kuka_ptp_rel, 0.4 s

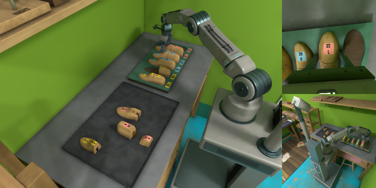R joints 35 68 -13 49 14 65 -44, 593 -448 37, 0 0 -100, -3 -100 0, 69. Torso joints 516. Base. Camera 202 727 802, 31 -63 -71, -90 -44 0

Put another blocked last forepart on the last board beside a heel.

PTP_REL {A1 -0.04, A2 -0.61, A3 0.11, A4 0.66, A5 -0.12, A6 -0.12, A7 -0.52}
GRIP(83.1)
